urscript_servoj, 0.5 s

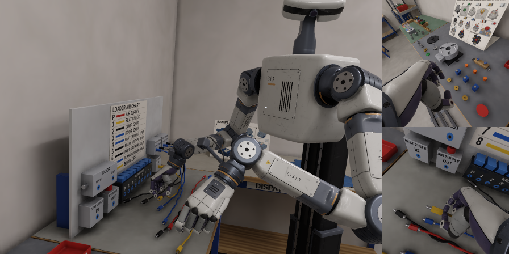R joints -17 38 -7 113 21 -60 71, 411 -308 84, 4 42 -91, 76 -60 -24, 0, tips 16 35 107, 19 50 109, 7 45 62, -10 43 56, -22 42 51. L joints 14 32 -28 120 7 -84 79, 525 197 228, 20 -29 -93, -82 -57 0, 18, tips 17 -24 106, 17 -70 107, 6 -44 74, -10 -40 66, -22 -39 60. Torso joints 937. Base. Camera 804 788 574, -41 -90 -16, -91 41 7
servoj([-0.3030, 0.6641, -0.1276, 1.9705, 0.3594, -1.0505, 1.2312]) # right
rq_move(255) # right
set_thumb([0.016, 0.035, 0.107]) # right
set_index([0.019, 0.050, 0.109]) # right
set_middle([0.007, 0.045, 0.062]) # right
set_ring([-0.010, 0.043, 0.056]) # right
set_little([-0.022, 0.042, 0.051]) # right
servoj([0.2419, 0.5603, -0.4935, 2.0980, 0.1151, -1.4723, 1.3739]) # left
rq_move(206) # left
set_thumb([0.017, -0.024, 0.106]) # left
set_index([0.017, -0.070, 0.107]) # left
set_middle([0.006, -0.044, 0.074]) # left
set_ring([-0.010, -0.040, 0.066]) # left
set_little([-0.022, -0.039, 0.060]) # left
set_torso([0.937])
set_base([0.000, 0.000, 0.0000])

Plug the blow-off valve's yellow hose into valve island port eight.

servoj([-0.5078, 0.4883, 0.2010, 2.0930, -0.0450, -1.2282, 1.6334]) # right
rq_move(254) # right
set_thumb([0.021, 0.063, 0.087]) # right
set_index([0.025, 0.026, 0.086]) # right
set_middle([0.007, 0.045, 0.063]) # right
set_ring([-0.011, 0.043, 0.056]) # right
set_little([-0.021, 0.041, 0.051]) # right
servoj([0.2424, 0.5592, -0.4951, 2.0953, 0.1128, -1.4714, 1.3740]) # left
set_thumb([0.017, -0.023, 0.106]) # left
set_ring([-0.010, -0.040, 0.065]) # left
set_base([0.000, 0.000, 0.0002])
